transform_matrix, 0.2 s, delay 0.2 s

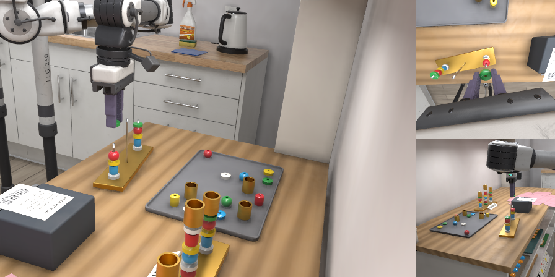R 597 -27 157, 0 1 -100, 39 -92 -1, 25. Base. Camera 1141 -587 436, -45 81 -37, 85 52 9
matrix: 0.919 0.394 -0.004 0.597 0.394 -0.919 0.008 -0.027 -0.001 -0.009 -1.000 0.157; gripper: 0.025
base: 0.000 0.000 0.000

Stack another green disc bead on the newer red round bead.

matrix: 0.919 0.394 -0.005 0.597 0.394 -0.919 0.006 -0.028 -0.002 -0.008 -1.000 0.153; gripper: 0.021
